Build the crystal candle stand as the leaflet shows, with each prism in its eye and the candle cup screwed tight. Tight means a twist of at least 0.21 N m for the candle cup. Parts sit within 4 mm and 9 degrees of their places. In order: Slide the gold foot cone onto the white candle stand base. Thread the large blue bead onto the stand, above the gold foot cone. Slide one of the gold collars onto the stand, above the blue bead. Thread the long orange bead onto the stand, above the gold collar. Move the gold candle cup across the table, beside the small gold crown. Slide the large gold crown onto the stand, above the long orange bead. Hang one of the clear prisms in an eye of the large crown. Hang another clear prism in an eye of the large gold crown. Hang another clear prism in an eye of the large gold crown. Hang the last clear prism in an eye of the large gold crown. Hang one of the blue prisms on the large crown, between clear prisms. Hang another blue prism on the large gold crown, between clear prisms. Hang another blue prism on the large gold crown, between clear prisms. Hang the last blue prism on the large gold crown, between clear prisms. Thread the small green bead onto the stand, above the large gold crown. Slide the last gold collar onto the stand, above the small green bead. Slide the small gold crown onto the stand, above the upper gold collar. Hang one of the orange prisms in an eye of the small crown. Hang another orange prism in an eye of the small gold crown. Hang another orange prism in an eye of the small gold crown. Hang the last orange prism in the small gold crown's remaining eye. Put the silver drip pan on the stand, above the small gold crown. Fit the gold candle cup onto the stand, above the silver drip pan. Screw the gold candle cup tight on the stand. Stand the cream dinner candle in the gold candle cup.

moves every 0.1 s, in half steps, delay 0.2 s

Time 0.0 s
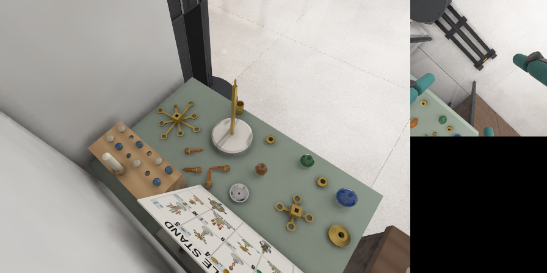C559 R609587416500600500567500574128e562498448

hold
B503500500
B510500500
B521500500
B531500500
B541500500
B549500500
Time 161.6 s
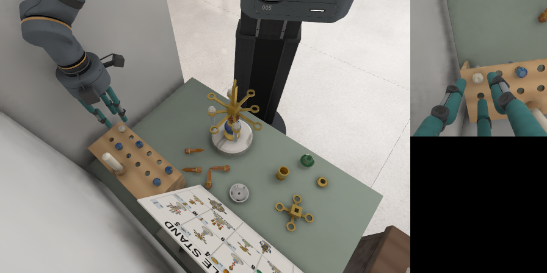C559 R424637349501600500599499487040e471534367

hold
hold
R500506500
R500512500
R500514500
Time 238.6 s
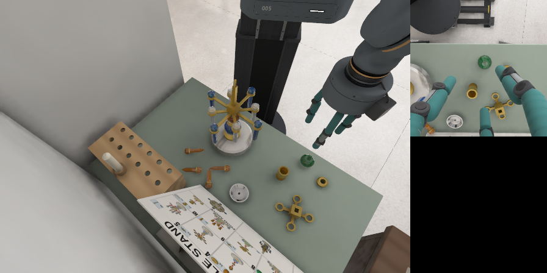C559 R568633326500600501600500502072e573510357

R509562495
R505556497
R502552499
R500552500
R497550499
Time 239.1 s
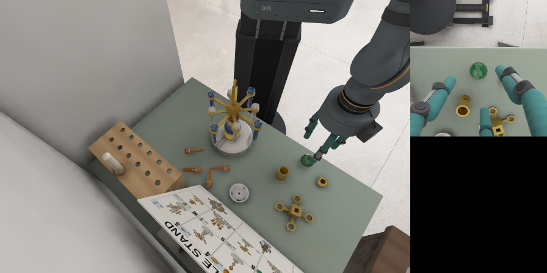C559 R570650325500600501600500502072e574522349

R498540501
R500528500
R500514500
R500504500
hold
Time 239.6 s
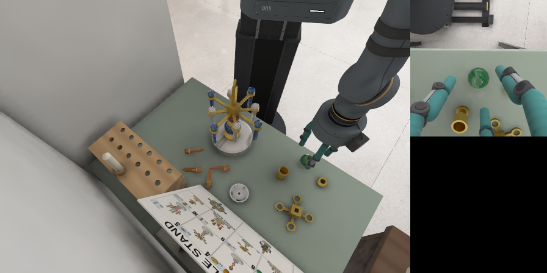C559 R570659325500600500600500502072e573530345

hold
R500506500
R500514500
R500518500
R500518500
R500518500
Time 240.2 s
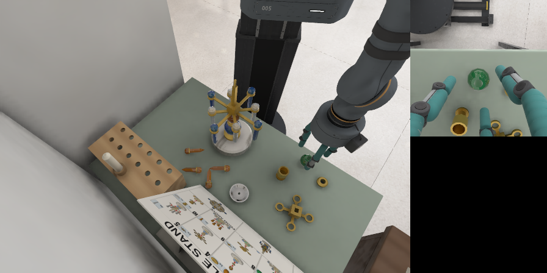C559 R570661325500600500600500502072e573532344

R500518500e501518502
R500518500
R499520503
R497518499
R498520501
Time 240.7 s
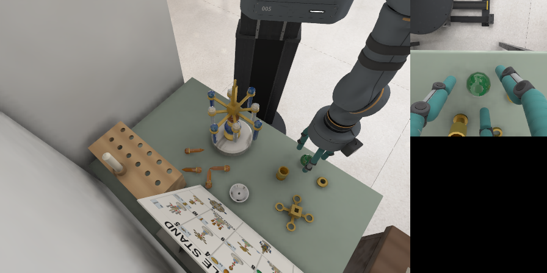C559 R570666325500600500600500502072e572536343

R500518500
R500514500
R499508498
hold
R500500500
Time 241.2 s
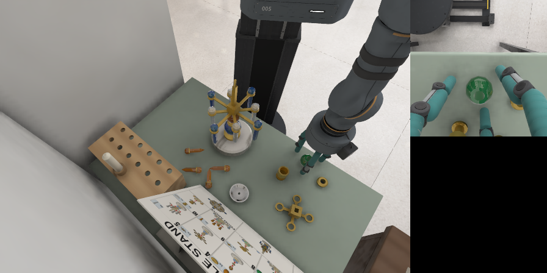C559 R570670325500600500600500502072e572540342

R501500502500502500465
hold
R500500500
hold
hold
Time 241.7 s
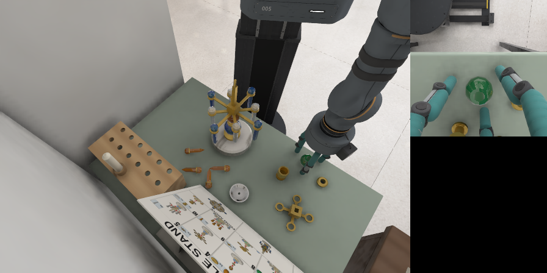C559 R570671325500600500600500501064e572540342

hold
hold
hold
R500500500500500500494
hold
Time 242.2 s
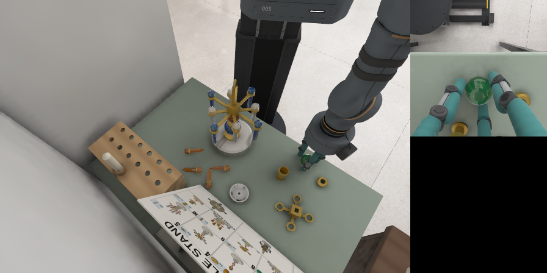C559 R570671325500600500600500501042e572540342

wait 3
R500490500
R500478500
R500468500
R500462500
R497450502
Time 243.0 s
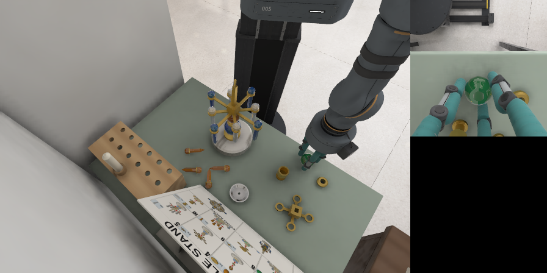C559 R570668325500600500600500501041e572536343

R492440502
R489424504
R487414505
R485410506
R485410506
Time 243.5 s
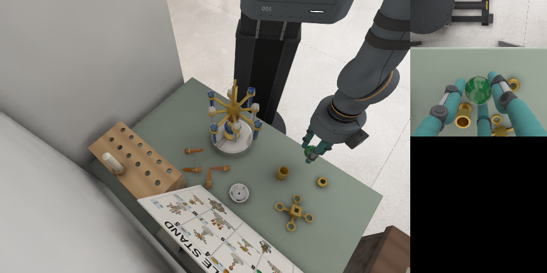C559 R568651326500600499600500501041e572521350

R485410506
R485412506
R487410505e504450554
R485410506
R485408506
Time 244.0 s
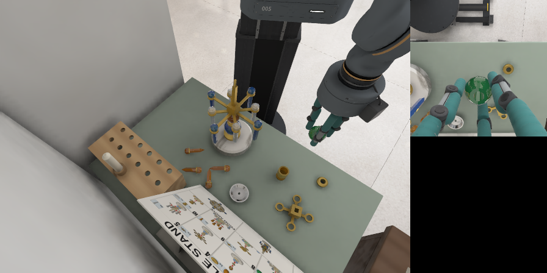C559 R564627327500600499600500501041e572503363

R485410506
R482412506
R478414506
R469424511
R457438518
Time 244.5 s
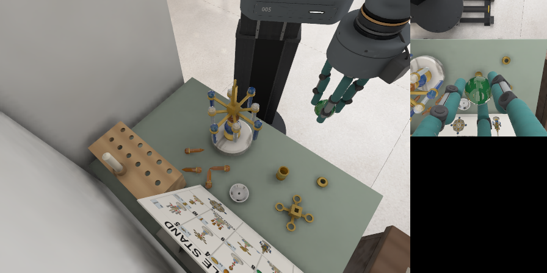C559 R560602329500600499600500501041e572493377

R444460524
R435478527
R429492530
R430498532
R432502531
